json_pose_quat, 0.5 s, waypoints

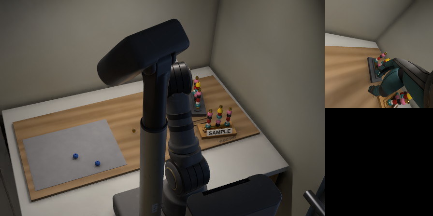R 500 -159 137, 1 -1 -100, 45 -89 1, 33, tips 12 17 104, 20 62 105, 5 62 105. Base. Camera -589 386 1160, 68 -31 -67, -38 -92 5
{"arm": {"position": [0.500, -0.159, 0.137], "rotation": [0.003, 0.973, 0.230, 0.003], "gripper": 0.033, "thumb": [0.012, 0.017, 0.104], "index": [0.020, 0.062, 0.105], "middle": [0.005, 0.062, 0.105]}, "base": [0.000, 0.000, 0.000]}

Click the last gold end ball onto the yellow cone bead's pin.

{"arm": {"position": [0.489, -0.025, 0.073], "rotation": [0.002, 0.901, 0.433, 0.003], "gripper": 0.032, "thumb": [0.013, 0.017, 0.104]}}
